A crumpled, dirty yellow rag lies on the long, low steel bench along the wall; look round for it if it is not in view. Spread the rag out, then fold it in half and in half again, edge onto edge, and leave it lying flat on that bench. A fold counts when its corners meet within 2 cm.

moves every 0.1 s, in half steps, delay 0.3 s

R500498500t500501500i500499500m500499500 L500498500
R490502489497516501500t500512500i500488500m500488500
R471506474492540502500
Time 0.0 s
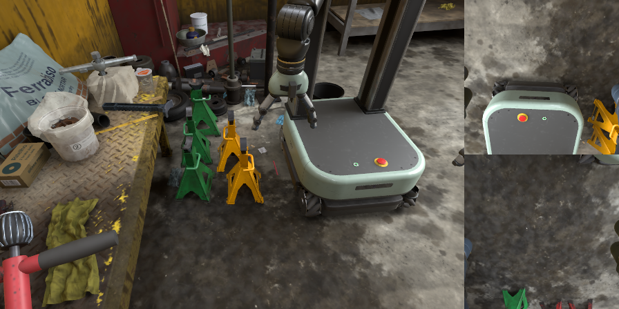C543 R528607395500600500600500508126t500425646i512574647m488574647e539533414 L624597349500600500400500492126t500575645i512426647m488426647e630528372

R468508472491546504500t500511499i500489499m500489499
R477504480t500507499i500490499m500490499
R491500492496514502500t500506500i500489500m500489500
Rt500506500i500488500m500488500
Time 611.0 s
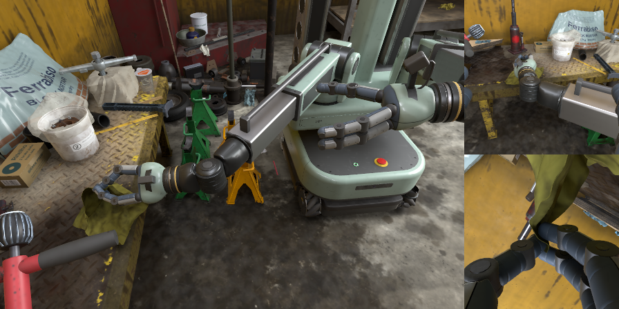C543 R422615351401511499507555417000t500496646i512505648m488503647e498607372 L536566348404518520520500598126t500575645i512426647m488426647e604562358

R501496503500480500500
R499496506500458500500
R499498513500428500500
R501500514500410500500
R505496512499426502500
hold
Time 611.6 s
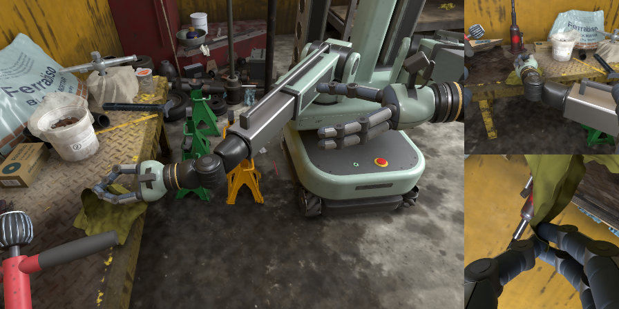C543 R422615351401511490515556418000t500496646i512505648m488503647e498607377 L536566348404518520520500598126t500575645i512426647m488426647e604562358

hold
hold
R502496501500498500500 L502498501
hold
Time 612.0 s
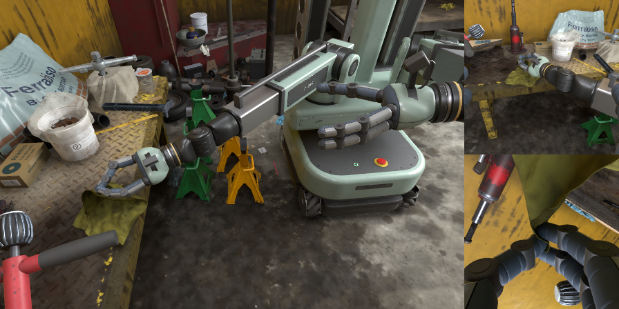C543 R422615352413511451546556431000t500496646i512505648m488503647e494607399 L536566348404518520520500598126t500575645i512426647m488426647e604562358

hold
R500498500
hold
hold
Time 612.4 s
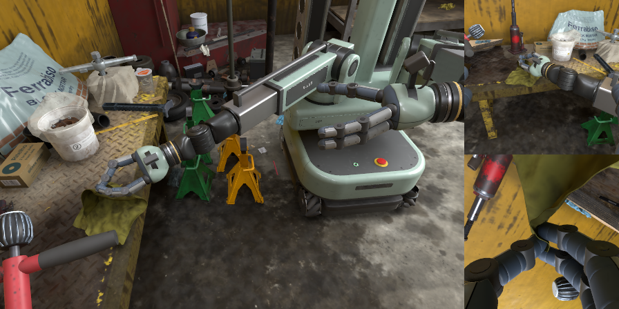C543 R422615352414510449547556432000t500496646i512505648m488503647e493607400 L536566348404518520520500598126t500575645i512426647m488426647e604562358

hold
R500498500
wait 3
R515504497503494499500
R528510496506488501500
R536512493509486501500
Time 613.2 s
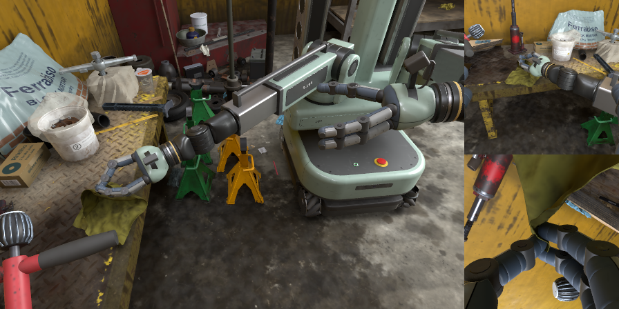C543 R422615352414511449547556432000t500496646i512505648m488503647e493608400 L536566348404518520520500598126t500575645i512426647m488426647e605562358

R535512492511486502500
R530512492509488501500
R525510494506490501500
R516506496504492500500
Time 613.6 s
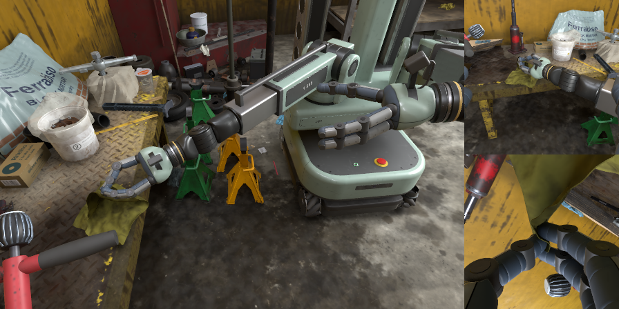C543 R425617352417512446550557436000t500496646i512505648m488503647e495608402 L536566348404518520520500598126t500575645i512426647m488426647e605562358

hold
hold
hold
hold
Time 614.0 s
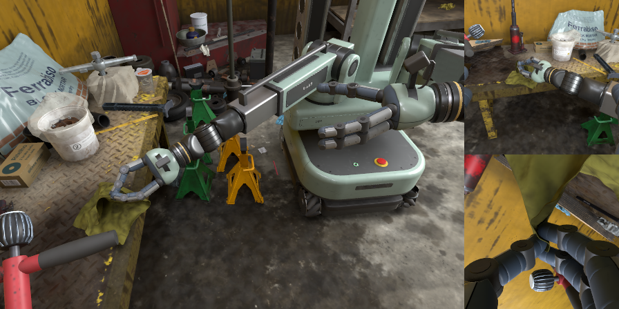C543 R430619350420514441554560441000t500496646i512505648m488503647e497609403 L536566348404518520520500598126t500575645i512426647m488426647e605562358

hold
R496486502496502502500
R491476504494506503500
R481474505490508506500
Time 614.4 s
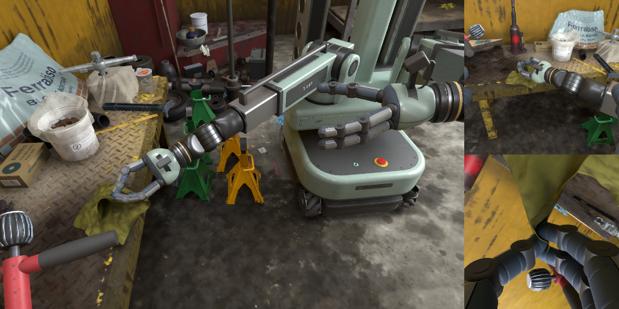C543 R430619350421514441555561442000t500496646i512505648m488503647e497609403 L536566348404518520520500598126t500575645i512426647m488426647e605562358

R471478506488510505500
R460484505488510505500
R452490502491510504500
R449494500491508504500
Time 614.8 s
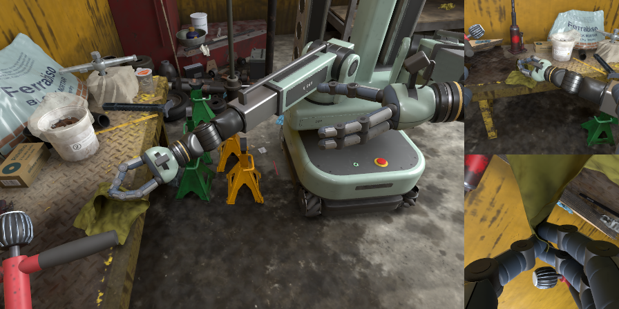C543 R428617351419512442552560439000t500496646i512505648m488503647e497608403 L536566348404518520520500598126t500575645i512426647m488426647e605562358

R449496500494508503500
R453496501494506503500
R461496500496506502500
R475496499
